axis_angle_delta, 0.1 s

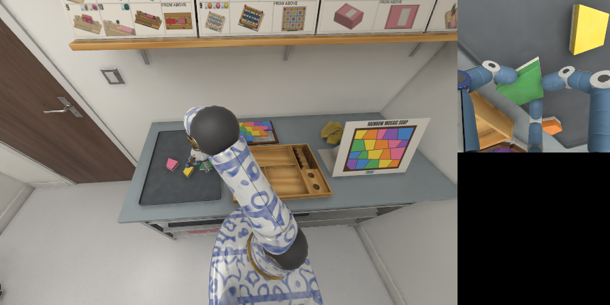R 460 252 69, 0 0 -100, 89 46 0, 36, tips 0 -30 133, 16 10 129, -25 18 134. Base. Camera 14 147 745, 61 -4 -79, -6 -100 0

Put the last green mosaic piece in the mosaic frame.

position: 1.1 -1.9 1.8; rotation: -0.56 0.77 -0.31 0.2; gripper: 2.1; thumb: 0.0 0.8 -0.4; index: -0.1 0.0 0.0; middle: 0.5 -1.2 -0.5
